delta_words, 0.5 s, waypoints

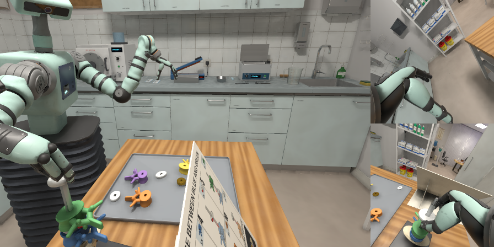R -206 202 285, 11 92 39, 95 2 -31, 16, tips 13 19 104, 13 59 106, 5 36 57. L -101 196 1156, 0 100 0, -98 0 -19, 81, tips 13 10 103, 18 -89 104, 3 -90 105. Base. Camera 1305, 0 37 93, 100 1 0

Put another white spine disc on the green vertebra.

R down 13 close 15t500503499i501496499m500500500 L right 0 B500500500
